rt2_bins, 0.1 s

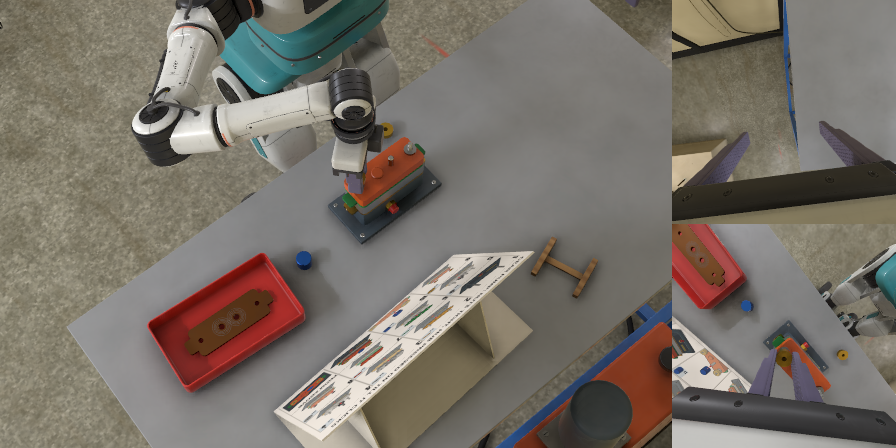R 434 -233 1059, 0 0 -100, -62 78 0, 27. L 493 453 1059, 0 0 -100, 0 -100 0, 128. Base. Camera 1082 -727 2562, -36 24 -90, 65 76 -6

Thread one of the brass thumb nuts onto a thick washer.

0 128 128 128 128 128 128 254 128 128 128 128 128 128 0 128 128 128
